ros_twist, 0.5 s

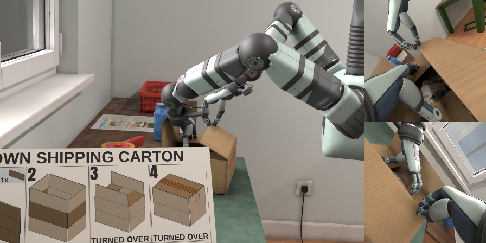R 464 -15 911, 7 1 -100, 99 11 7, 5, tips 12 31 105, 17 48 106, 2 48 106, -11 49 104. L 508 93 854, -13 -4 -99, -4 100 -3, 81, tips 12 31 89, 17 -110 90, 2 -111 91, -11 -111 88. Base. Camera 206 1609 1274, 21 -95 -22, -97 -22 4

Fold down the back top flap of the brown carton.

right_twist: {linear: {x: 0.005, y: 0.000, z: -0.061}, angular: {x: 0.02, y: -0.16, z: 0.10}}
right_gripper: {position: 0.026}
right_thumb: {thumb_x: 0.000, thumb_y: -0.033, thumb_z: 0.000}
right_index: {index_x: 0.000, index_y: 0.016, index_z: -0.001}
right_middle: {middle_x: 0.001, middle_y: 0.015, middle_z: -0.002}
right_ring: {ring_x: 0.000, ring_y: 0.014, ring_z: -0.002}
left_twist: {linear: {x: 0.000, y: 0.000, z: 0.000}, angular: {x: 0.00, y: 0.00, z: 0.00}}
left_gripper: {position: 0.081}
left_thumb: {thumb_x: 0.000, thumb_y: 0.000, thumb_z: 0.000}
left_index: {index_x: 0.000, index_y: 0.000, index_z: 0.000}
left_middle: {middle_x: 0.002, middle_y: 0.001, middle_z: 0.002}
left_ring: {ring_x: 0.000, ring_y: 0.000, ring_z: 0.000}
cmd_vel: {linear: {x: 0.000, y: 0.000}, angular: {z: 0.000}}
